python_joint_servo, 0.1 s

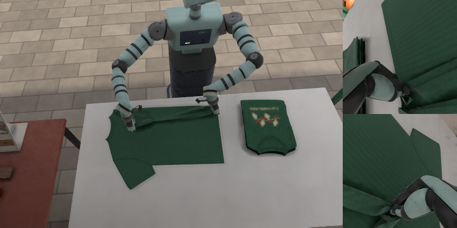R joints 53 64 -35 70 100 -96 43, 559 -426 55, -42 4 -91, 91 -4 -42, 0, tips 12 30 105, 18 40 105, 3 40 105. L joints 95 33 -94 87 108 -100 131, 498 66 34, -41 3 -91, -82 -45 35, 0, tips 11 -41 103, 17 -36 103, 2 -46 107. Torso joints 215. Base. Camera 1203 -221 1284, -50 2 -87, 10 99 -4
right.servo_j([0.928, 1.111, -0.614, 1.228, 1.740, -1.673, 0.758])
right.gripper.move(0.000)
right.move_thumb(0.012, 0.030, 0.105)
right.move_index(0.018, 0.040, 0.105)
right.move_middle(0.003, 0.040, 0.105)
left.servo_j([1.663, 0.570, -1.640, 1.526, 1.887, -1.745, 2.279])
left.gripper.move(0.000)
left.move_thumb(0.011, -0.041, 0.103)
left.move_index(0.017, -0.036, 0.103)
left.move_middle(0.002, -0.046, 0.107)
torso.move(0.215)
base.move(0.000, 0.000, 0.000)

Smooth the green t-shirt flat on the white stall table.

right.servo_j([0.920, 1.067, -0.622, 1.168, 1.696, -1.628, 0.710])
right.move_thumb(0.018, 0.069, 0.082)
right.move_index(0.014, 0.015, 0.090)
right.move_middle(0.004, 0.029, 0.098)
left.servo_j([1.672, 0.528, -1.670, 1.467, 1.933, -1.775, 2.339])
left.move_thumb(0.018, -0.072, 0.082)
left.move_index(0.014, -0.018, 0.091)
left.move_middle(0.005, -0.029, 0.098)
